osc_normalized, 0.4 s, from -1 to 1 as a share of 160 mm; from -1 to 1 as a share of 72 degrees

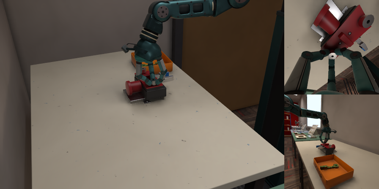R 506 -9 84, -16 -3 -99, -95 -25 16, 18, tips 0 -15 151, 16 9 151, -15 9 151. Base. Camera 782 850 535, -23 -84 -49, -96 28 -3

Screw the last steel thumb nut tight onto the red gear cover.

[-0.003, 0.000, 0.009, -0.001, 0.001, 0.012, 0.80, 0.000, -0.150, 0.082, 0.204, 0.100, 0.147, -0.201, 0.101, 0.151, 0.000, 0.000, 0.000]
